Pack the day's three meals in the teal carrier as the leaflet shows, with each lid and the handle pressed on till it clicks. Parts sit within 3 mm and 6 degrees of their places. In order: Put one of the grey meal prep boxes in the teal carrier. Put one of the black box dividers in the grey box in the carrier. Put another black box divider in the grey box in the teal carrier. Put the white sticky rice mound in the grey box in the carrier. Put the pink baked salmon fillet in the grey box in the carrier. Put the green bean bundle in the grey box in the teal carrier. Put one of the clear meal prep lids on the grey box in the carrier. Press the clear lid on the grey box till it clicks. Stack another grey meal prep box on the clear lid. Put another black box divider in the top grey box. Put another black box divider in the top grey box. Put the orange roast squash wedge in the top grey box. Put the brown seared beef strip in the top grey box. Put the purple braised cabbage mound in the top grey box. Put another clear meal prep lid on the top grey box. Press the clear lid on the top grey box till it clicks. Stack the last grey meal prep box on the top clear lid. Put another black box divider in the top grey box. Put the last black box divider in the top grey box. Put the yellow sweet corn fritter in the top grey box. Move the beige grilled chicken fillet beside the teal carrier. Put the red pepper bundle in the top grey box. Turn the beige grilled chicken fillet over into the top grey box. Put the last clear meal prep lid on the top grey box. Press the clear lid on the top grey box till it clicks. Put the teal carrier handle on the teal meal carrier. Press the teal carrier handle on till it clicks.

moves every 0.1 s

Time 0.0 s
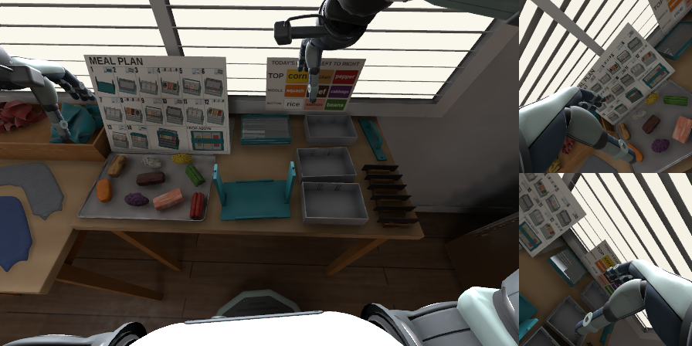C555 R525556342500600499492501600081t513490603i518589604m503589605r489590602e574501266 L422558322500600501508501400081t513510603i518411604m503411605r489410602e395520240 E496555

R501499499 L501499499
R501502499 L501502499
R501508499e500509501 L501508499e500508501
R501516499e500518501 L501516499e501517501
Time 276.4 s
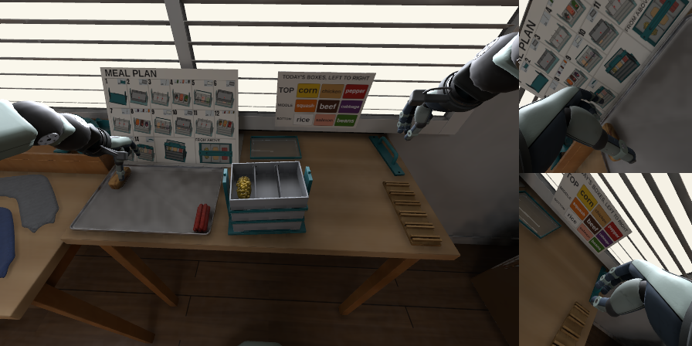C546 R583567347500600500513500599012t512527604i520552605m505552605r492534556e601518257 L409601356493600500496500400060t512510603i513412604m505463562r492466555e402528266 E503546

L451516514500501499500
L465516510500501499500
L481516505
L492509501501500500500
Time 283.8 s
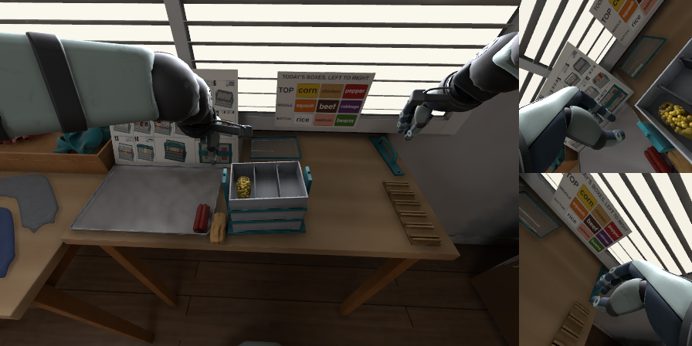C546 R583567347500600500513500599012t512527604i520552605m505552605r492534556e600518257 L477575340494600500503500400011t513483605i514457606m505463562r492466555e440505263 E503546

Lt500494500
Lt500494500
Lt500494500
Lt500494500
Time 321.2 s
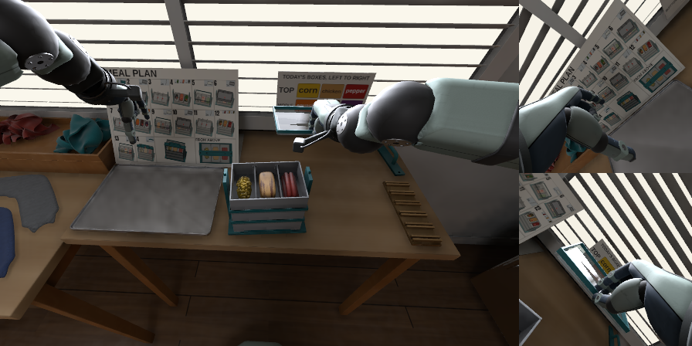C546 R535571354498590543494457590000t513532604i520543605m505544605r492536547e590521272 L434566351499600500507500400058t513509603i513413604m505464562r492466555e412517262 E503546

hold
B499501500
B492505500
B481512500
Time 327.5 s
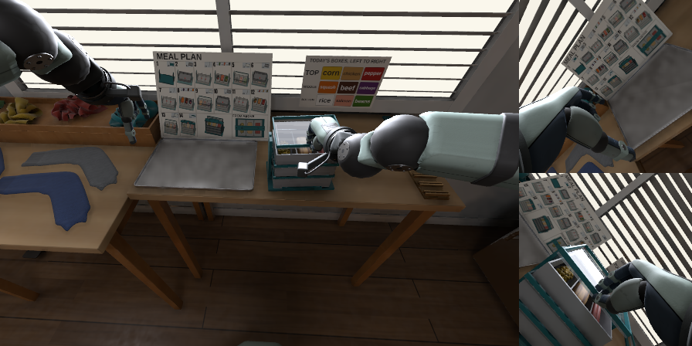C546 R535581353497587549485451586000t513532604i519544605m505543604r492536547e595525273 L434566351500600500507500400058t513509603i513413604m505464562r492466555e412517262 E503546

R500506499506500499500
R500507499505500499500
R501507498
R500507498
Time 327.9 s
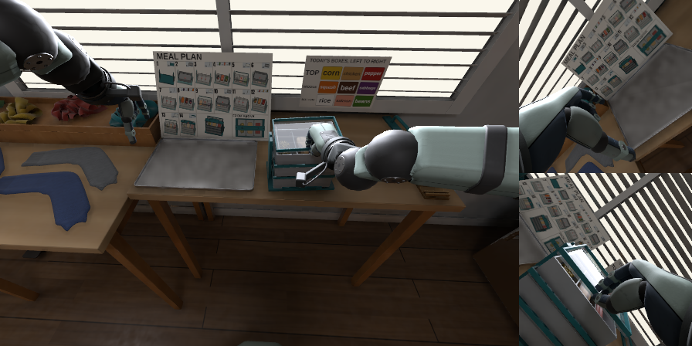C546 R535584353498585553484447583000t513532604i519544605m505543604r492536547e595527275 L434566351500600500507500400058t513509603i513413604m505464562r492466555e412517262 E503546

R498504499
R497501499
R499501499500500502500
R501501499500499504500
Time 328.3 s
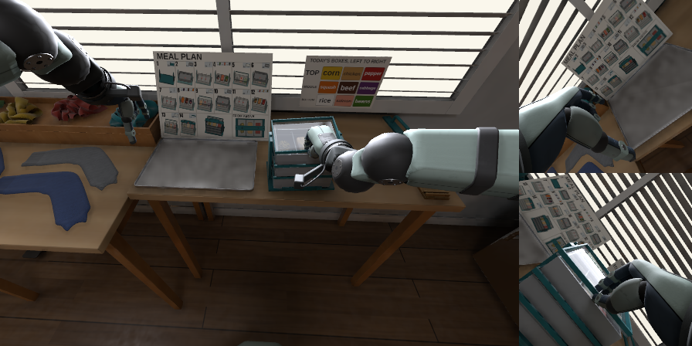C546 R534585353496585553485447584000t513532604i519544605m505543604r492536547e594527276 L434566351500600500507500400058t513509603i513413604m505464562r492466555e412517262 E503546

R502501497
R502500494501500502500
hold
R500499498500500500500
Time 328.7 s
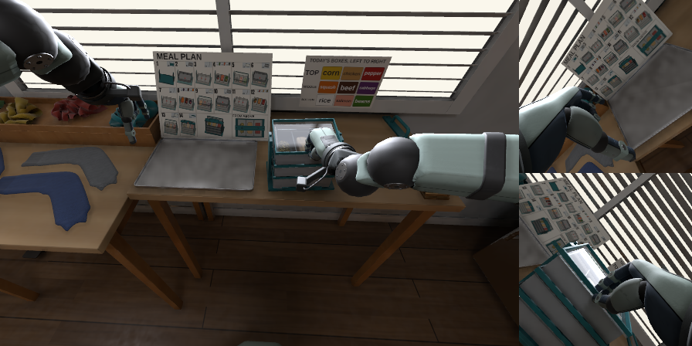C546 R534586352494584553486446583000t513532604i519544605m505543604r492536547e596528275 L434566351500600500507500400058t513509603i513413604m505464562r492466555e412517262 E503546

R500498500495500500500
R500498501491500500500
R500497501489500499500e497498501
R501498501489500499500
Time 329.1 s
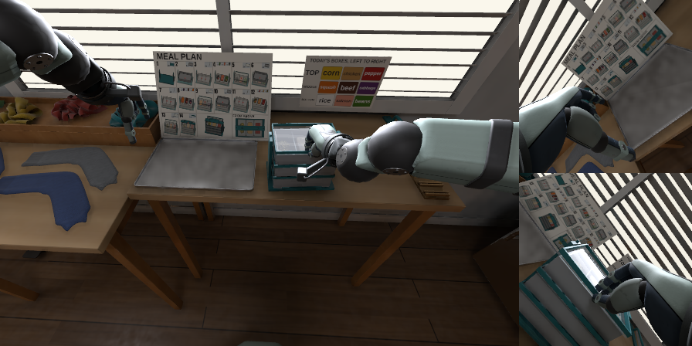C546 R534585353495591542486458590000t513532604i519544605m505543604r492536547e595527275 L434566351500600500507500400058t513509603i513413604m505464562r492466555e412517262 E503546

R501499500493500500500
hold
R500498499
hold
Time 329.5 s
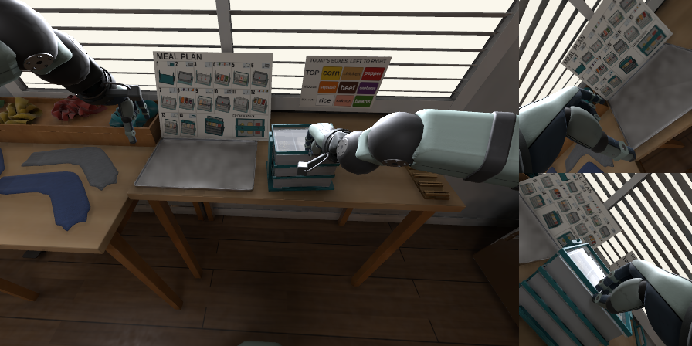C546 R534585353494592538486462591000t513532604i519544605m505543604r492536547e595527275 L434566351500600500507500400058t513509603i513413604m505464562r492466555e412517262 E503546

R500499499
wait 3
R500499499
R499499500
hold
R499500500500500500500t500508498i499495498m499495497
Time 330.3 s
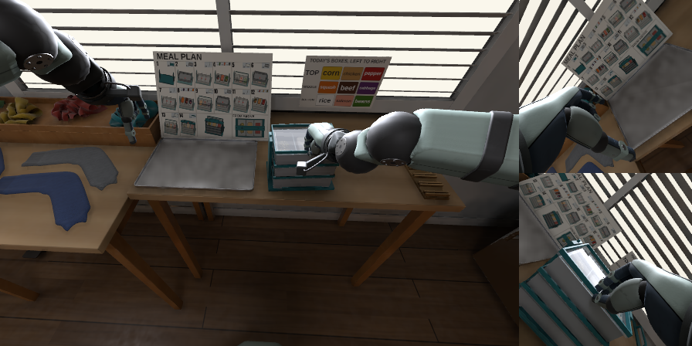C546 R534585353495592538486462591000t513532604i519543605m505543604r492536547e594527276 L434566351500600500507500400058t513509603i513413604m505464562r492466555e412517262 E503546

Rt500503499i500498499m500498499
R500499499t500500499i500501500m500501500
Rt500500499
Rt500499500i500501500m500501500
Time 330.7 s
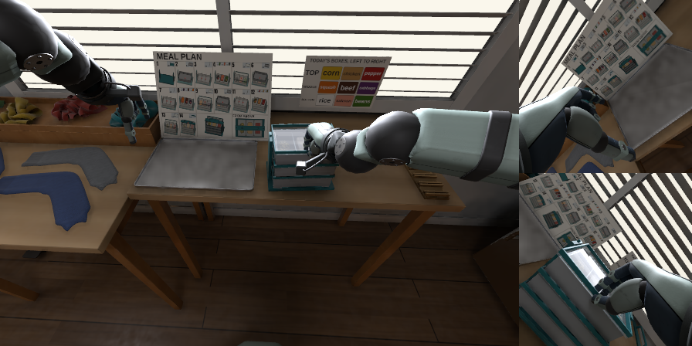C546 R534585353495592538486462591003t513529604i519545605m505544604r492536547e594527276 L434566351500600500507500400058t513509603i513413604m505464562r492466555e412517262 E503546

Ri500501500m500501500
Rt500497500i500503500m500503500
Rt500496500i499504500m500504500
hold
Rt500499500i500504500m500504500r500499503
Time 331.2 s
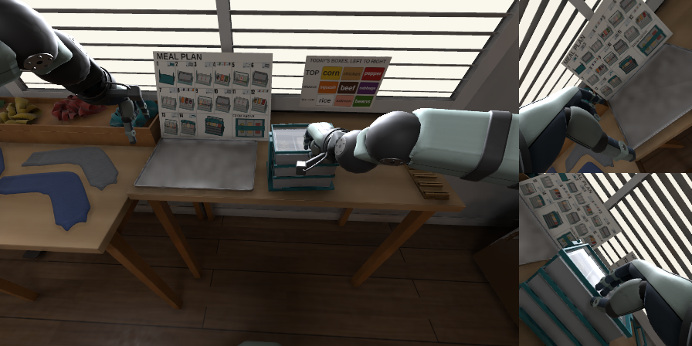C546 R534585353495592538486462591010t512526604i518549605m505548604r492536547e594527276 L434566351500600500507500400058t513509603i513413604m505464562r492466555e412517262 E503546

R501498499t500501500i501503500m500503501r500499504
R501492499m500503501r500499505
R500485499r500499505
R500484503498501500500r500499504
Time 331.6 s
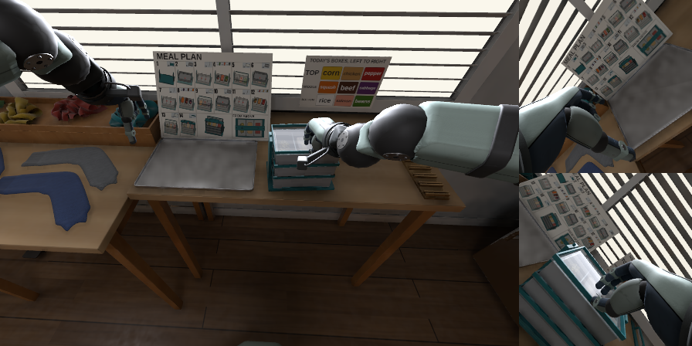C546 R534582353495593537486462591012t512527604i519551605m505551605r492534553e594526274 L434566351500600500507500400058t513509603i513413604m505464562r492466555e412517262 E503546

R500487510494502499500
R500489520490504499500
R499492527488505499500r500500501
R499498529487505499500
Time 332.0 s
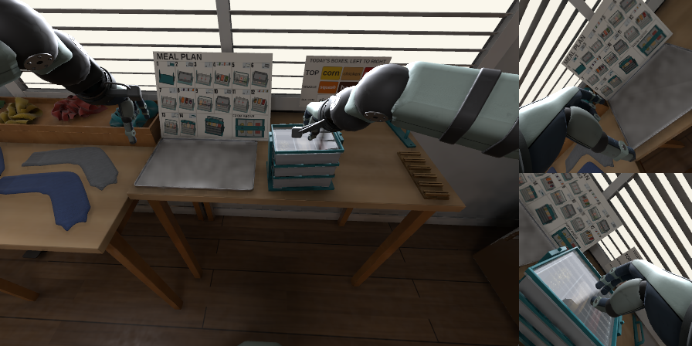C546 R534578363498597523491477597012t512527604i519551605m505551605r492534555e586523278 L434566351500600500507500400058t513509603i513413604m505464562r492466555e412517262 E503546

R499504526488505500500
R500511515492503500500
R501515504
R502510499
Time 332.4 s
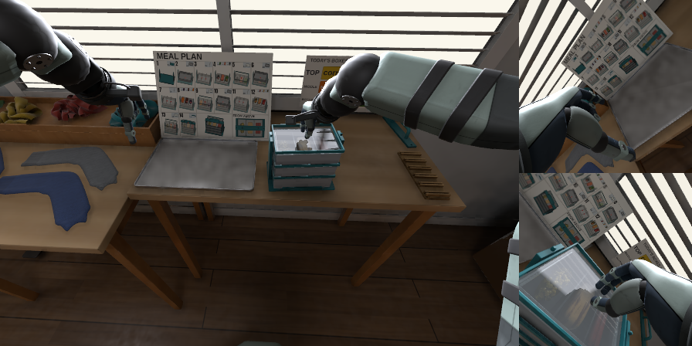C546 R534583368499599513494487599012t512527604i519551605m505551605r492534556e578525283 L434566351500600500507500400058t513509603i513413604m505464562r492466555e412517262 E503546

hold
hold
R500500499
hold
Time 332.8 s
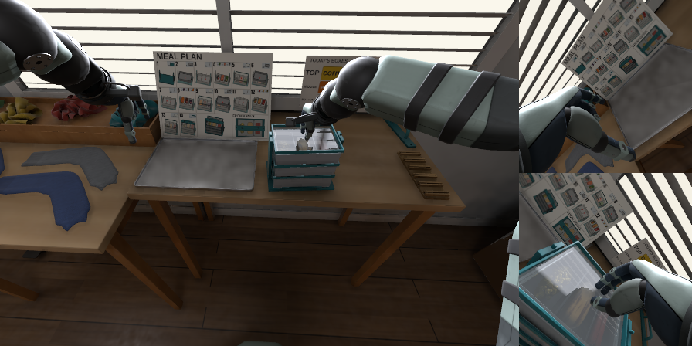C546 R534584368499599514494486599012t512527604i519551605m505551605r492534556e578526284 L434566351500600500507500400058t513509603i513413604m505464562r492466555e412517262 E503546

hold
hold
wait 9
R500502499
R501505499
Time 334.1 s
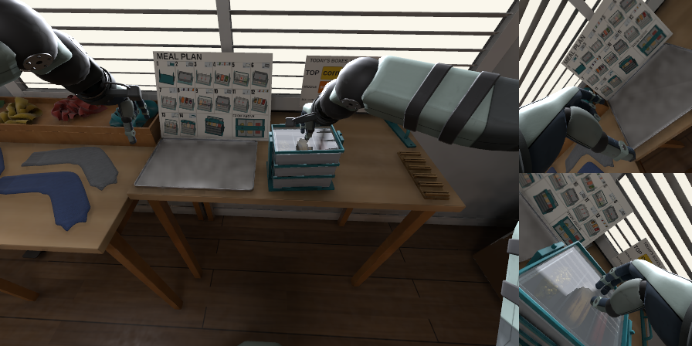C546 R534584368499599514494486599012t512527604i519551605m505551605r492534556e578526284 L434566351500600500507500400058t513509603i513413604m505464562r492466555e412517262 E503546

R501507499
R501506499
R501505499
hold
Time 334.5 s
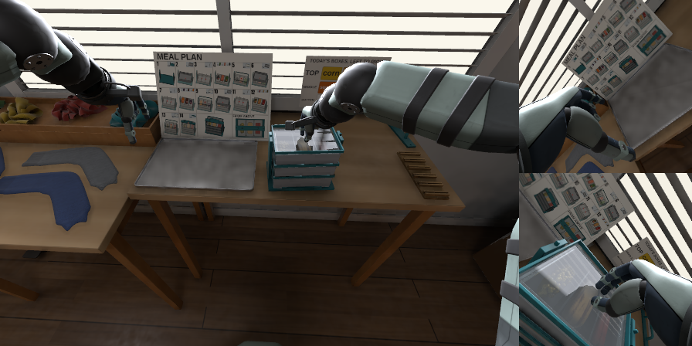C545 R534585368499599514494486599012t512528604i519551605m505551605r492534556e579527285 L434566351500600500507500400058t513509603i513413604m505464562r492466555e412517263 E503546

Rt501499501
hold
Rt501499501
hold
hold
Rt501498501
hold
R500505499
hold
hold
Rt501497500
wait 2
Rt501497501
R501504499
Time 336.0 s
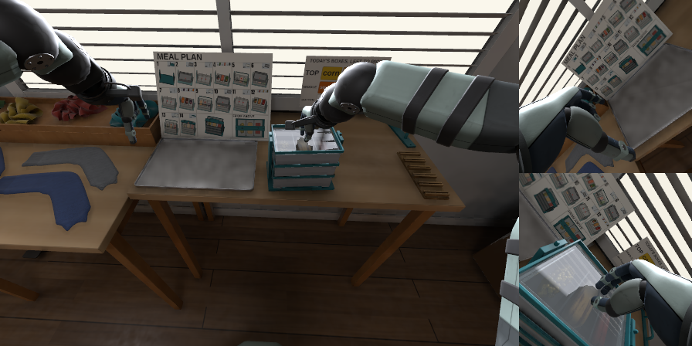C546 R534585368499599514494486599012t512527604i519551605m505551605r492534556e579527285 L434566351500600500507500400058t513509603i513413604m505464562r492466555e412517263 E503546

R501497499
R500488499t501496501
R500477499t501498500
R500469498t500501500
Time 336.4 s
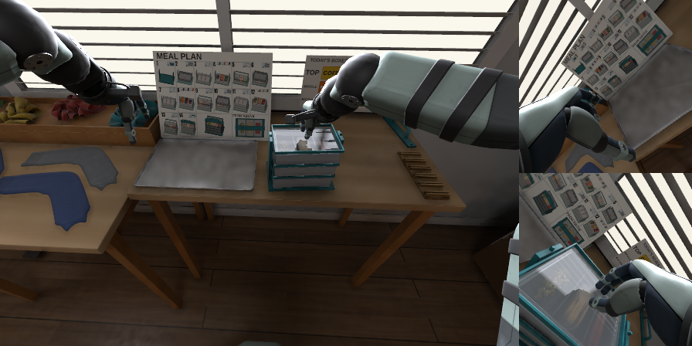C546 R534581368499599514494486599015t513525605i519551605m505552605r492534556e577525282 L434566351500600500507500400058t513509603i513413604m505464562r492466555e412517262 E503546

R501473497e495494497
R500480498
R501491499
hold
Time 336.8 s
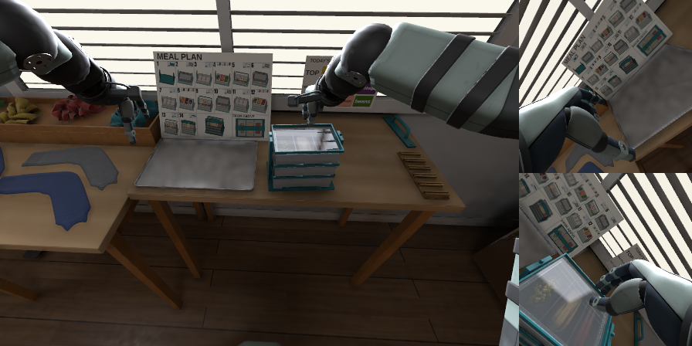C546 R534572368499599514494486599013t513526605i519551605m505551605r492534556e576522281 L434566351500600500507500400058t513509603i513413604m505464562r492466555e412517262 E503546

R501499499
hold
hold
Ri501502500
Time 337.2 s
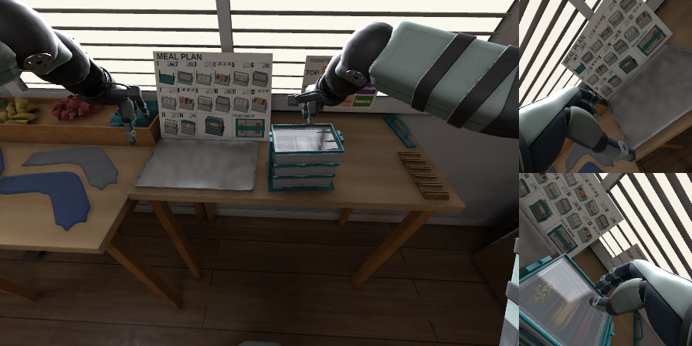C546 R534572368499599514494486599013t513526605i519552605m505551605r492534556e576522281 L434566351500600500507500400058t513509603i513413604m505464562r492466555e412517262 E503546

Rt499493501i501510502m500505502r500499503
Rt499480501i500523502m500517503r500499518
Rt499469500i499531500m499529502r498519541
Rt500470497i497526497m498531499r497549543
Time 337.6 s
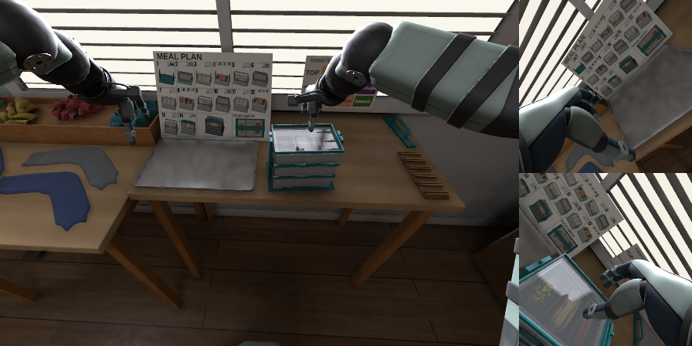C546 R534572368499599514494486599060t512503606i520579607m505573608r491539586e576522281 L434566351500600500507500400058t513509603i513413604m505464562r492466555e412517262 E503546

Ri498516496m498523497r497552528
Rr500536507
Rr501518498
Rr501509498
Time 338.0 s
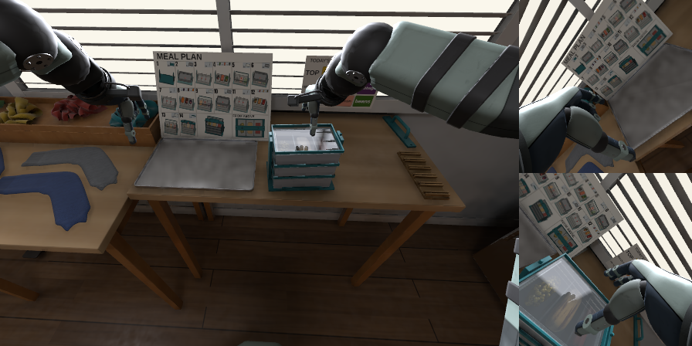C546 R534572368499599514494486599081t513490603i518585605m503590605r490587603e576522281 L434566351500600500507500400058t513509603i513413604m505464562r492466555e412517262 E503546

hold
hold
Rt500506501i500501499m500498500r500499500
Rt500510501i500497500m500495500r500495500
Rt500512501i500494500m500491500r500491500
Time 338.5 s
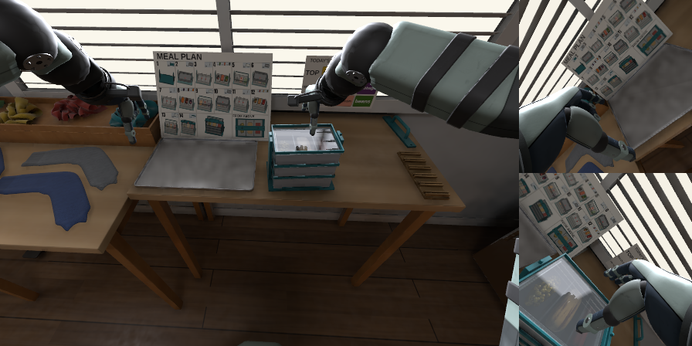C546 R534572368499599514494486599078t513495604i518583606m503588605r490588602e576522281 L434566351500600500507500400058t513509603i513413604m505464562r492466555e412517262 E503546

Rt500512500i500493499m500490500r500490500
Rt500512500m500489500r500489500
Rt500512500i500494499m500489500r500489500
Rt500512500i500493500m500489500r500489500
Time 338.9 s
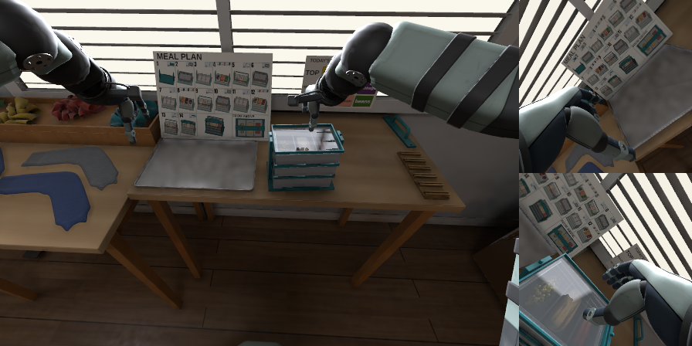C546 R534572368499599514494486599053t513509604i518575605m503575605r490575602e576522281 L434566351500600500507500400058t513509603i513413604m505464562r492466555e412517262 E503546

Rt500506500i500490500m500489500r500489500
Rt500504500i500489500m500489500r500490500
Rt500503500i500495500m500495500r500495500
Ri500495500m500496500r500496500
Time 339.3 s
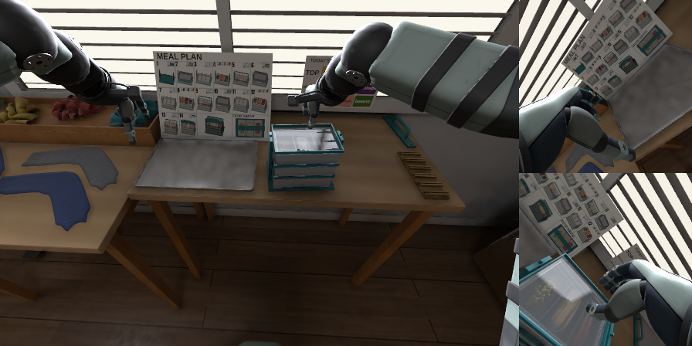C546 R534572368499599514494486599034t513516604i518564605m503562605r490563602e576522281 L434566351500600500507500400058t513509603i513413604m505464562r492466555e412517262 E503546

Rt500501500i500498500m500499500
Rt501506499i500495499m500498499
Rt500501500i500499500m500499500
Rt500504500i500497500m500499500
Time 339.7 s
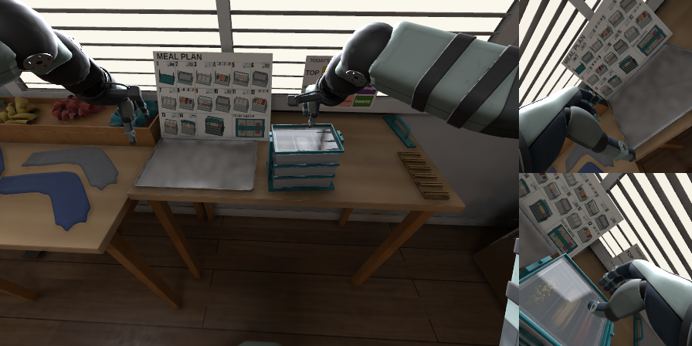C546 R534572368499599514494486599027t513521604i518560605m503560605r490561602e576522281 L434566351500600500507500400058t513509603i513413604m505464562r492466555e412517262 E503546

Rt500498501i500501501
hold
Ri500501500
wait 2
B500498502
B500492509
B500483519
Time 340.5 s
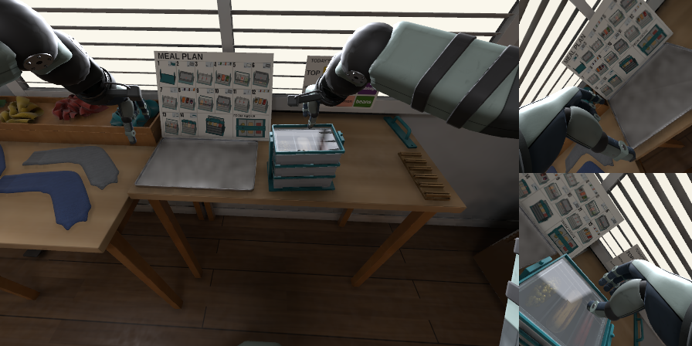C546 R534572368499599514494486599029t513519605i518560605m503560605r490561602e577522281 L434566351500600500507500400058t513509603i513413604m505464562r492466555e413517262 E503546

B501473528
B502464537
B502457546
B503450554
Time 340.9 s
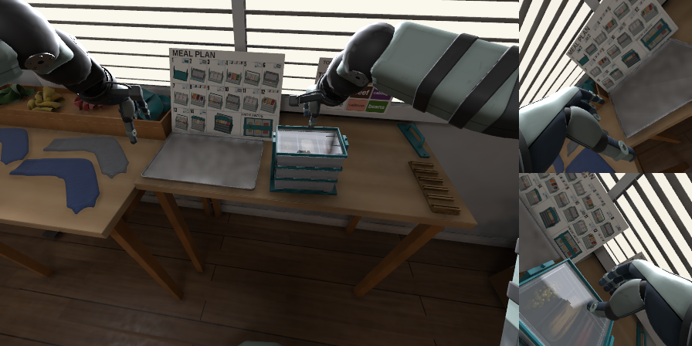C546 R534572368499599514494486599029t513519605i518560605m503560605r490561602e577522281 L435566351500600500507500400058t513509603i513413604m505464562r492466555e412517262 E503546

B504444560
B504439565
B504434570
B505431573
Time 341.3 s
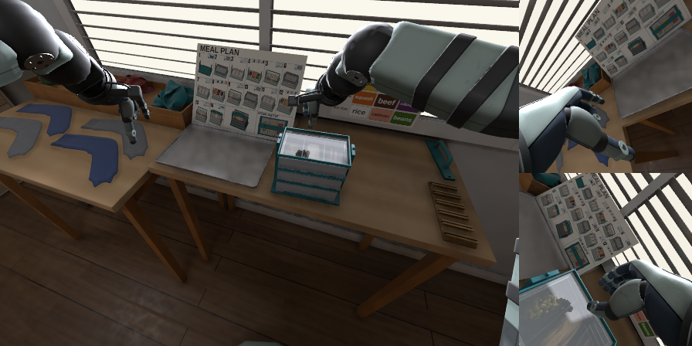C546 R534572368499599514494486599029t513519605i518560605m503560605r490561602e577522281 L434566351500600500507500400058t513509603i513413604m505464562r492466555e413517262 E503546

B506431574
B506430575
B506431574
B505432573
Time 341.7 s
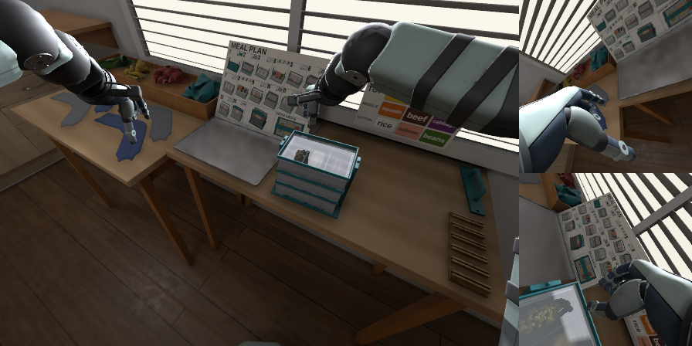C546 R534572368499599514494486599029t513519605i518560605m503560605r490561602e576522282 L434566351500600500507500400058t513509603i513413604m505464562r492466555e412517263 E503546

B505436569
B504441563
B503446557
B502454550
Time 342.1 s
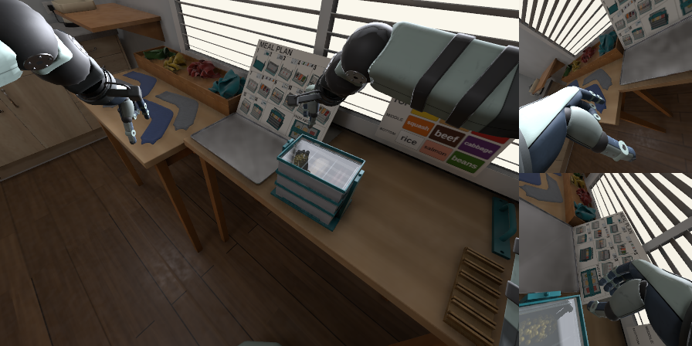C546 R533572368499599514494486599029t513519605i518560605m503560605r490561602e575522282 L434566351499600500507500400058t513509603i513413604m505464562r492466555e411517262 E503546

B502461542
B502469533
B501477524
B500487514
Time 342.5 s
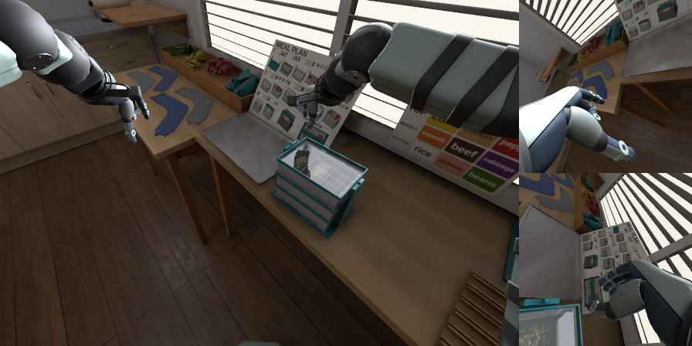C546 R533572368499599514494486599029t513519605i518560605m503560605r490561602e575522281 L434566351499600500507500400058t513509603i513413604m505464562r492466555e411517262 E503546

hold
hold
hold
hold
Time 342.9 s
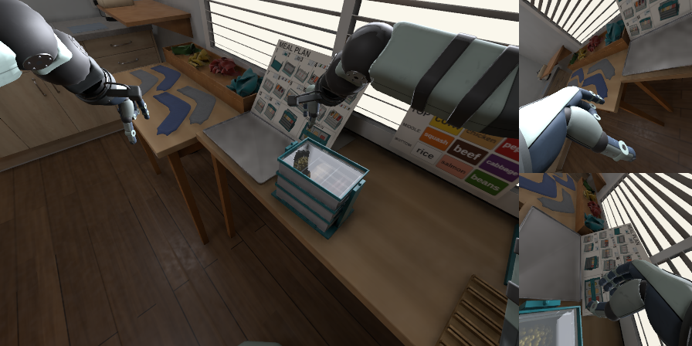C546 R534572368499599514494486599029t513519605i518560605m503560605r490561602e576522281 L434566351500600500507500400058t513509603i513413604m505464562r492466555e412517262 E503546

hold
hold
hold
hold
hold
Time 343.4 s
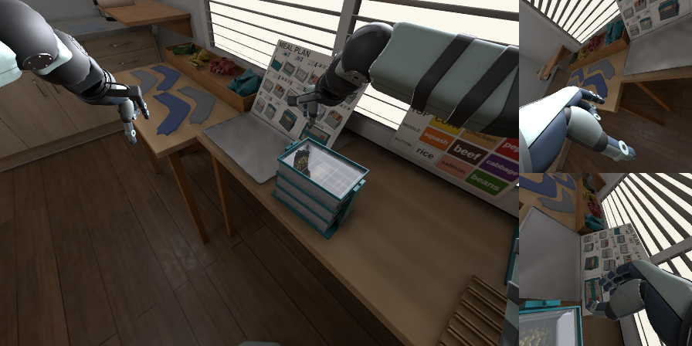C546 R534572368499599514494486599029t513519605i518560605m503560605r490561602e576522281 L434566351500600500507500400058t513509603i513413604m505464562r492466555e412517262 E503546

E496500
E476500
E445500
E413500
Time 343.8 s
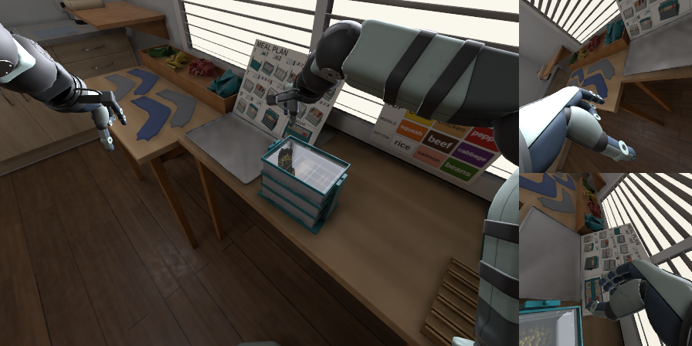C546 R515572371497599514481486597029t513519605i518560605m503560605r490561602e568522290 L419566340500600500520500402058t513509603i513413604m505464562r492466555e408517250 E495546

E392500
E389500
E406500
E439500
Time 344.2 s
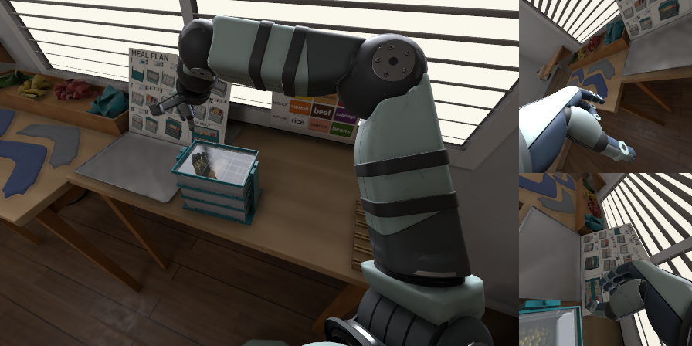C546 R452572361492599511441486580029t513519605i518560605m503560605r490561602e535522311 L378566293500600500560500420058t513509603i513413604m505464562r492466555e407517206 E470546

hold
hold
hold
hold
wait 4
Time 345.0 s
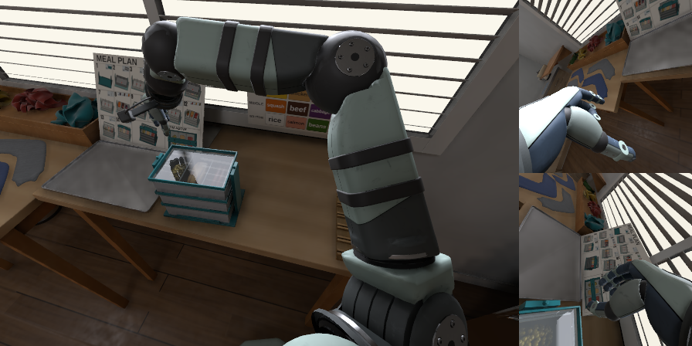C546 R443572357491599511436486575029t513519605i518560605m503560605r490561602e529522313 L374566284500600500565500424058t513509603i513413604m505464562r492466555e409517200 E466546

R504500500
R515503501500498500500
R529506504499496499500
R544509507499493498500
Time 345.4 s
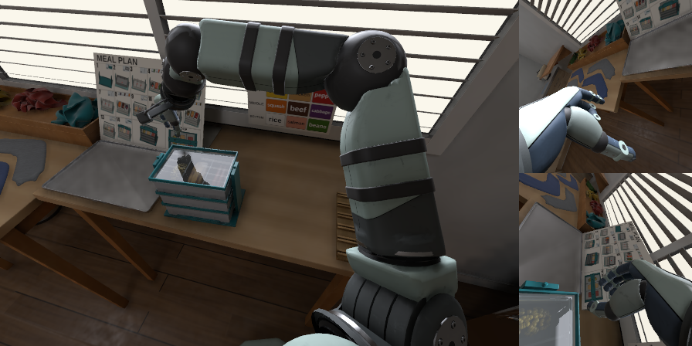C546 R451574359492599510433487573029t513519605i518560605m503560605r490561602e536523315 L374566284500600500565500424058t513509603i513413604m505464562r492466555e409517200 E466546

R553512508499492498500
R555513508499492498500
R555513507498492498500
R554513507498491498500
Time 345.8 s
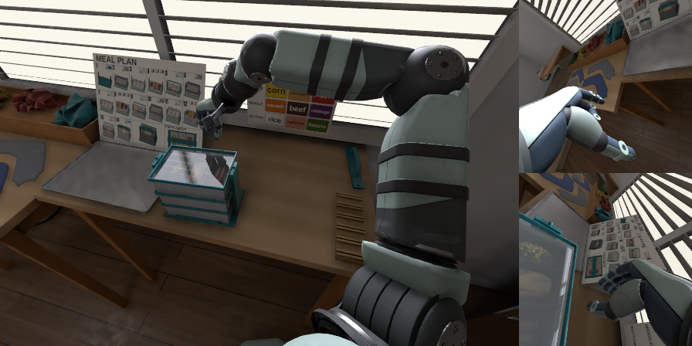C546 R474580363493600507424490564029t513519605i518560605m503560605r490561602e558527318 L374566284500600500565500424058t513509603i513413604m505464562r492466555e409517200 E466546

R554513508499491498500e547523501
R555513508499492497500e543524499
R555513508499492497500
R554513507498492497500
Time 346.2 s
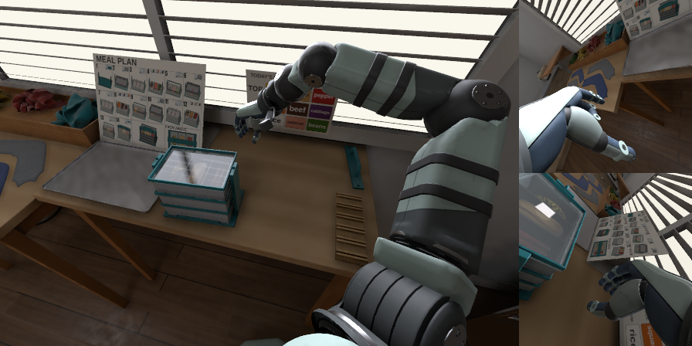C546 R497586367496600505416494554029t513519605i518560605m503560605r490561602e578537318 L374566284500600500565500424058t513509603i513413604m505464562r492466555e408517200 E466546

R555513507498492498500
R554512507499491498500
R554512507499491497500
R553512507499492497500
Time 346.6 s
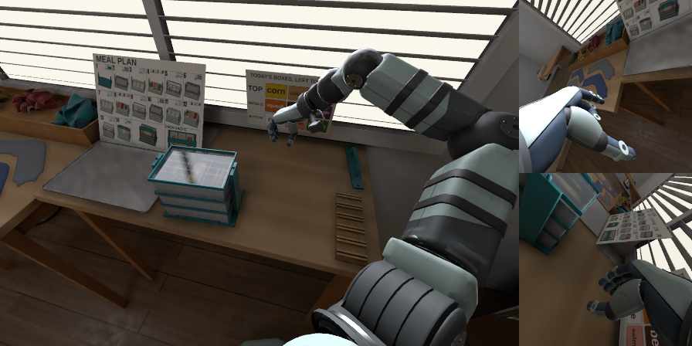C546 R521591370498600503410497543029t513519605i518560605m503560605r490561602e591547314 L374566284500600500565500424058t513509603i513413604m505464562r492466555e408517200 E466546

R553513508499492497500
R554513507499492497500
R554512507499491497500
R554512507499491498500
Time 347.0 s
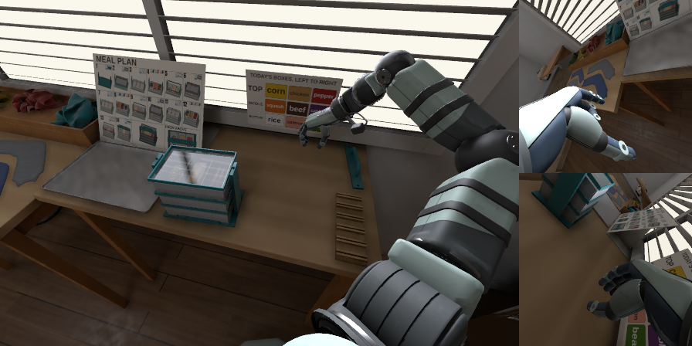C546 R544597374501600501405501531029t513519605i518560605m503560605r490561602e596554311 L374566284500600500565500424058t513509603i513413604m505464562r492466555e408517200 E466546

R554513507499492498500
R553513507499492497500
R552513507498491497500
R552513508499492497500e473479515
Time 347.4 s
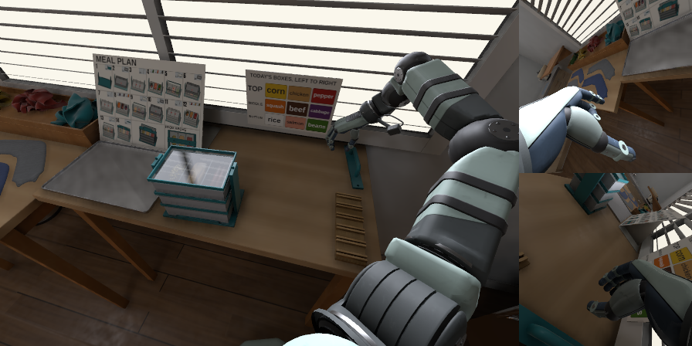C546 R567603378504600499402504520029t513519605i518560605m503560605r490561602e592550313 L373566284499600500565500424058t513509603i513413604m505464562r492466555e408517200 E466546

R550512508500493497500e473484515
R538512504500494498500
R522513501500496498500
R509510499
